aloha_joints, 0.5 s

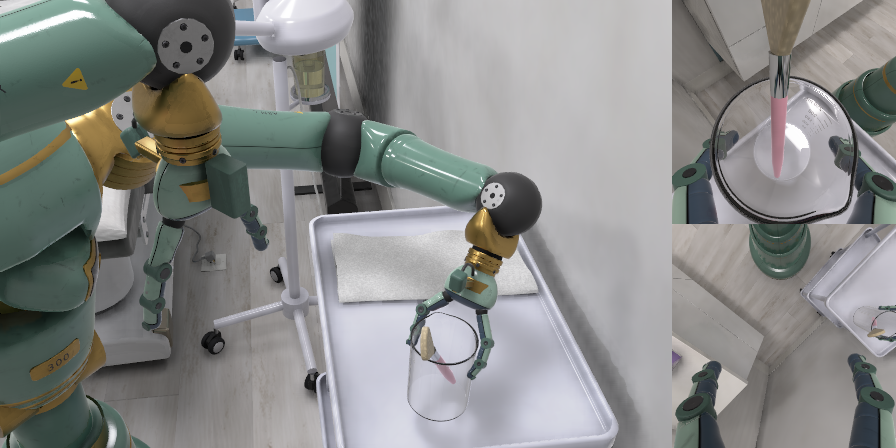R joints 142 12 -104 78 136 -98 -27, 358 11 1223, 0 0 -100, 0 100 0, 83, tips 0 -50 96, 0 49 97. L joints 53 63 -41 86 110 -88 16, 409 258 970, 1 -64 -76, -100 -1 0, 62, tips 0 37 97, 0 -36 97. Torso joints 382. Camera 652 -213 1535, -51 62 -60, 78 63 -1
[0.933, 1.101, -0.723, 1.496, 1.927, -1.537, 0.288, 0.75, 0.000, 0.037, 0.097, 0.000, -0.036, 0.097, 2.475, 0.214, -1.814, 1.356, 2.365, -1.715, -0.474, 1.00, 0.000, -0.050, 0.096, 0.000, 0.049, 0.097, 0.382]

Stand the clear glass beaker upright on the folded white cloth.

[0.730, 1.367, -0.648, 1.580, 2.088, -1.420, 0.201, 0.57, 0.000, 0.014, 0.094, 0.000, -0.002, 0.091, 2.475, 0.215, -1.814, 1.357, 2.365, -1.715, -0.474, 1.00, 0.000, -0.049, 0.096, 0.000, 0.049, 0.097, 0.382]
